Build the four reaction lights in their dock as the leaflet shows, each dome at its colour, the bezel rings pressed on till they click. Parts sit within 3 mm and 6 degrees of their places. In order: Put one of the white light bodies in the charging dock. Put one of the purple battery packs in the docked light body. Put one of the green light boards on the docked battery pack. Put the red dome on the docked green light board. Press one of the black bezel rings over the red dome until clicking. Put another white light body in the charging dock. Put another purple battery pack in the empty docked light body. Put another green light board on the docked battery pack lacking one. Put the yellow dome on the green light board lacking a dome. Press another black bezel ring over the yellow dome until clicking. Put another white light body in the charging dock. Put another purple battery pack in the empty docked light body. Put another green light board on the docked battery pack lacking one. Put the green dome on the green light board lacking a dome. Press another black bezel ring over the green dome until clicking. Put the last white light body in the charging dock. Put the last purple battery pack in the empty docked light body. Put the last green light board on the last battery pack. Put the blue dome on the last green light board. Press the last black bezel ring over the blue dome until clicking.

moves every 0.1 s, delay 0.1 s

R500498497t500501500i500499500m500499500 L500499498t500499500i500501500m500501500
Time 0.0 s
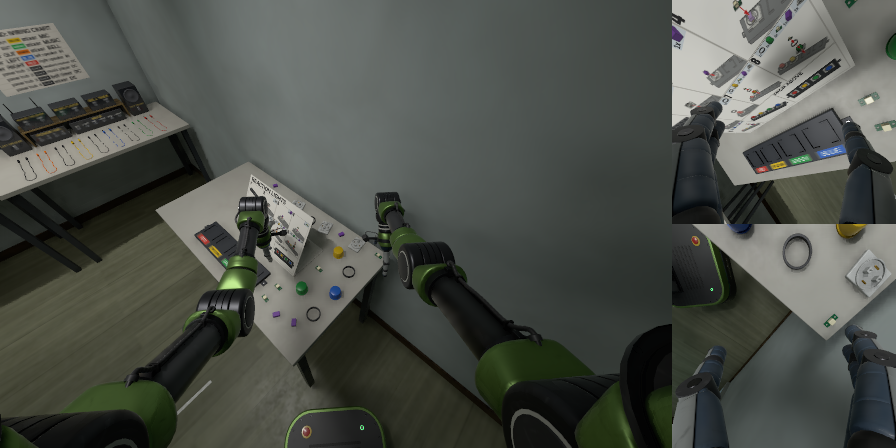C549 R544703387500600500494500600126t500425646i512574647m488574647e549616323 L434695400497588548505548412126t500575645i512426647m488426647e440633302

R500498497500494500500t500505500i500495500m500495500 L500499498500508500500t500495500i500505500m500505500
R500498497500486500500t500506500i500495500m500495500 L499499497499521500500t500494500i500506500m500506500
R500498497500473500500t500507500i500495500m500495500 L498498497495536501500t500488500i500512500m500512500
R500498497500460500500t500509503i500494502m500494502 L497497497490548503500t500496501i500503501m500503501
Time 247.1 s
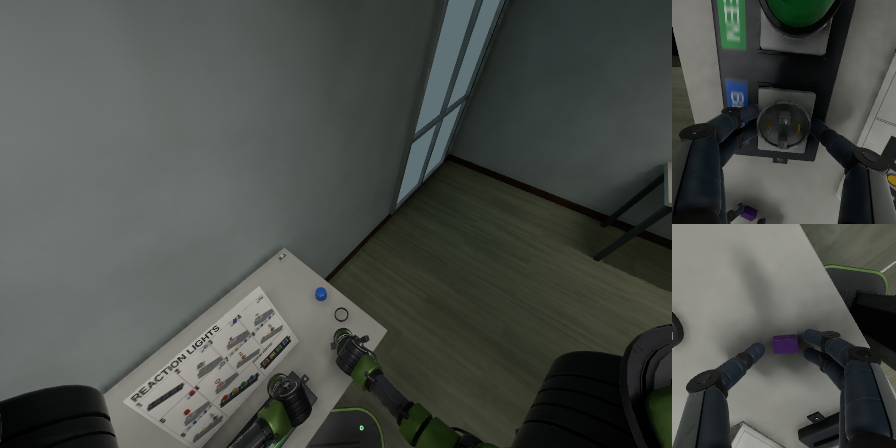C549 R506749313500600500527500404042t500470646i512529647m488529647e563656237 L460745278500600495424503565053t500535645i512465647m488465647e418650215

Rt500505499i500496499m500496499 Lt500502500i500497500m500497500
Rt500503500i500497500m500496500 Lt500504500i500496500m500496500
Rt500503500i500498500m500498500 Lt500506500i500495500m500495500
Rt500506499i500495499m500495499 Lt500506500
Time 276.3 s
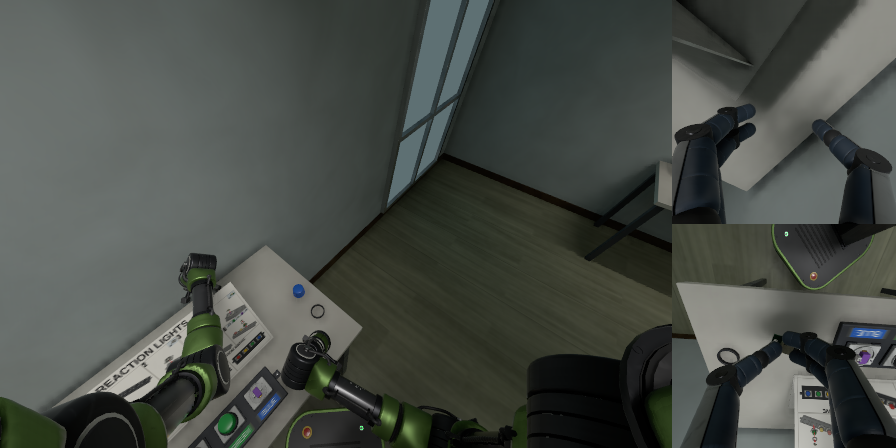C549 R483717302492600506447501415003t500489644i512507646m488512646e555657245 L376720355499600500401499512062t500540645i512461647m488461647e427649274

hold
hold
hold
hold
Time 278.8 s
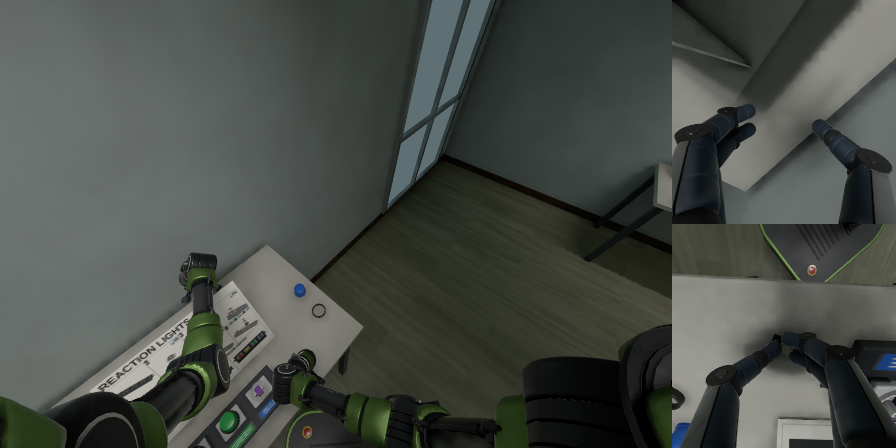C549 R472750299493600506445501416003t500489644i512506645m488512646e538656253 L377721356500600500401500512062t500540645i512461647m488461647e428649276

Rt500499500i500499500m500499500
R501505499t500498500i500502500m500501500
Rt500497500i500503500m500503500
Rt500496501i500505501m500504500
Rt500492502i500513502m500508501
Rt500489502i500516502m500509501
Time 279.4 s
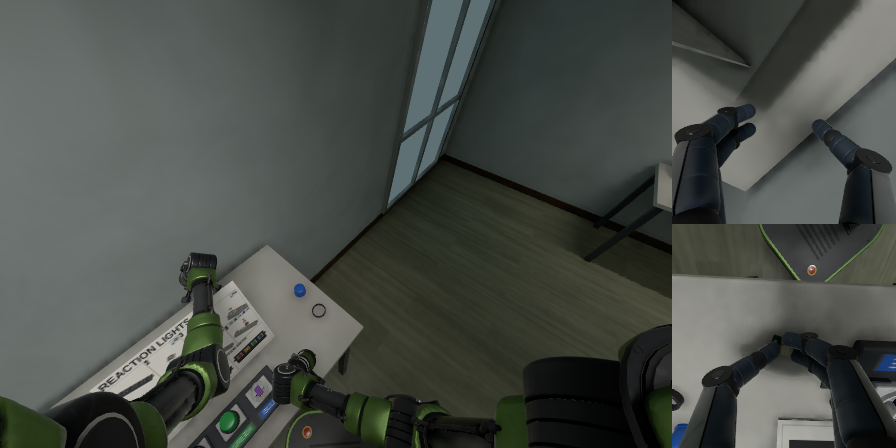C549 R472750299493600506445501417006t500488643i512507644m488515645e538656253 L377721356500600500401500512062t500540645i512461647m488461647e428649276

Rt500487503i500514502m500510501
Rt500487504i500512502m500509502
Rt500495502i500511503m500509502
R503503499t500499501i500504502m500503502
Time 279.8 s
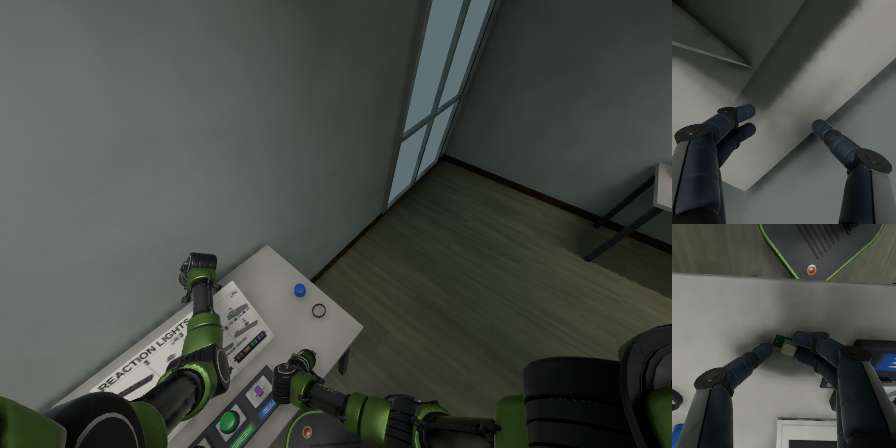C549 R471750299493600506445501416024t500478645i512518645m488521645e538656253 L377721356500600500401500512062t500540645i512461647m488461647e428648276

Rt500506498i500497500m500497500
Rt500511496i500493499m500492498
Rm500492498
R503497499501499499500t500502499i500497500m500498500 L504494504
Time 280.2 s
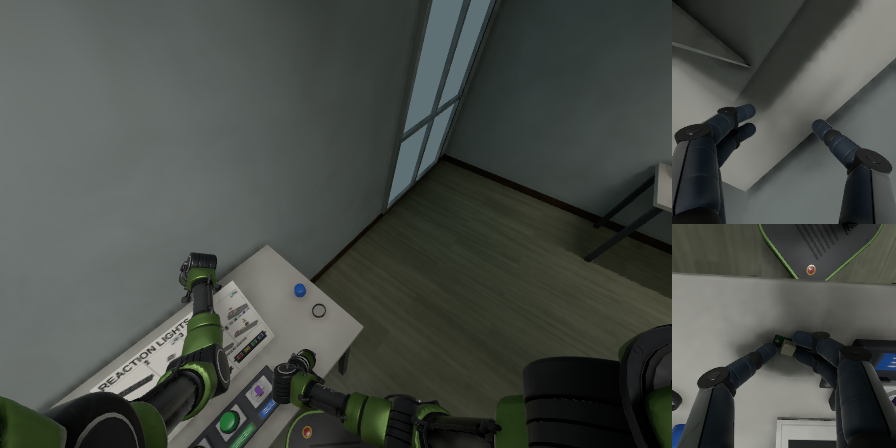C549 R472750299492600506445501416014t500485643i512516644m488518645e538656253 L377721356500600500401500512062t500540645i512461647m488461647e429649276

R503485500501496500500t500492503i500506503m500504503 L510486514
R502478500500489500500t500490504i500508503 L519475527
R501476500500478499500t500494503i500505502 L527465540
R501482499499470498500 L537459548500502500500
